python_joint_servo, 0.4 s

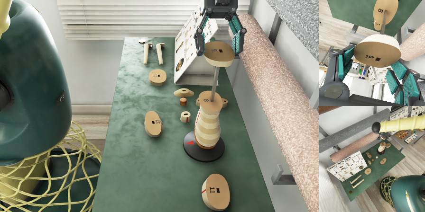R joints 147 3 51 90 120 102 -48, 695 -10 375, 16 -66 -73, 97 23 0, 77. Torso joints 405. Base. Camera 678 -607 698, -16 73 -66, 98 22 1
arm.servo_j([2.572, 0.060, 0.882, 1.569, 2.097, 1.774, -0.829])
arm.gripper.move(0.077)
torso.move(0.405)
base.move(0.000, 0.000, 0.000)

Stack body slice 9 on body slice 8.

arm.servo_j([2.567, 0.061, 0.880, 1.579, 2.094, 1.766, -0.820])
arm.gripper.move(0.062)
